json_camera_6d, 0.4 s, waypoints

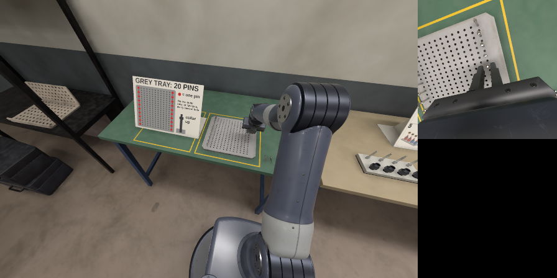R 236 -44 828, 8 32 94, 97 18 -15, 16. Base. Camera 665, 0 -64 -77
{"arm": {"position": [0.236, -0.044, 0.828], "rotation": [0.219, -0.929, 0.297, 0.972, 0.182, -0.148], "gripper": 0.016}, "base": [0.000, 0.000, 0.000]}

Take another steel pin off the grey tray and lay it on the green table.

{"arm": {"position": [0.237, -0.030, 0.843], "rotation": [0.220, -0.929, 0.299, 0.972, 0.182, -0.148], "gripper": 0.016}, "base": [0.000, 0.000, 0.000]}
